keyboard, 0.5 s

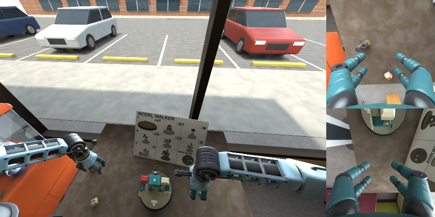R 133 576 162, 1 100 1, 8 -1 100, 44, tips 18 -30 131, 19 30 131, -19 29 131, -19 -29 131. L -360 654 264, 0 100 -1, 99 0 -15, 64, tips 19 40 131, 19 -40 131, -19 -40 131, -19 40 131. Base. Head 11 42. Camera 1598, 0 67 74, 100 0 0

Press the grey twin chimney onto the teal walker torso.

R> d56 f6 s14 j1 x1 L> a37 f27 w8 q23
